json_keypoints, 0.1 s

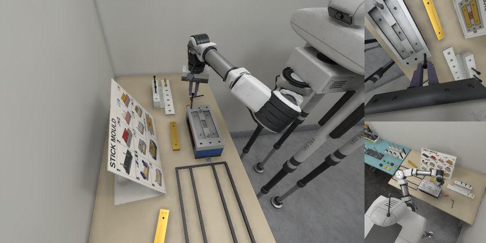R 625 -123 1054, 0 0 -100, 96 -28 0, 12. Base. Camera 813 497 1564, -16 -65 -74, -98 18 5
{"arm": {"points": [625.1, -122.7, 1174.0, 609.8, -118.5, 1054.0, 640.6, -127.4, 1054.1]}, "base": [0.0, 0.0, 0.000]}

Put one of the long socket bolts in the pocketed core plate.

{"arm": {"points": [625.3, -122.5, 1168.8, 615.9, -120.1, 1048.8, 635.1, -125.7, 1048.8]}, "base": [0.0, -0.1, 0.000]}
